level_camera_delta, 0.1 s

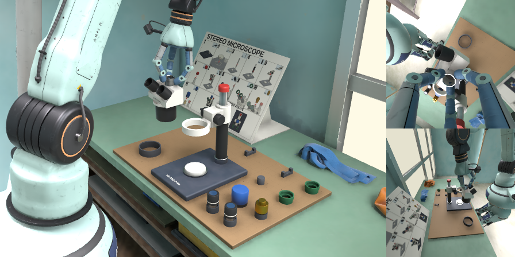R -61 428 1174, -19 97 -16, 77 25 59, 22, tips 0 -20 146, 14 8 145, -18 10 145. Base. Camera 701, 0 44 90, 100 -1 0

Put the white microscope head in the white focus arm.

R528460474499499500485t500517491i481489488m521486487
